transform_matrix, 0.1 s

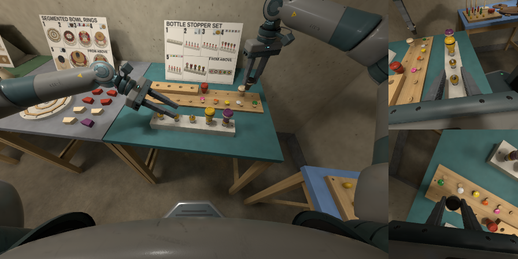R 660 -258 124, 1 -1 -100, -21 98 -1, 40. L 507 81 92, -11 -84 -53, -99 13 0, 42. Base. Camera 129 0 471, 59 0 -80, 0 -100 0
right matrix: -0.977 -0.212 0.009 0.660 -0.212 0.977 -0.008 -0.258 -0.007 -0.009 -1.000 0.124; gripper: 0.040
left matrix: -0.068 -0.992 -0.110 0.507 -0.528 0.130 -0.839 0.081 0.846 0.001 -0.533 0.092; gripper: 0.042
base: 0.000 0.000 0.000

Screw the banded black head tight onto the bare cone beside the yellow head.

right matrix: -0.897 -0.443 0.001 0.623 -0.443 0.897 -0.006 -0.197 0.002 -0.006 -1.000 0.139; gripper: 0.030
left matrix: -0.068 -0.992 -0.110 0.507 -0.528 0.130 -0.839 0.081 0.846 0.001 -0.532 0.092
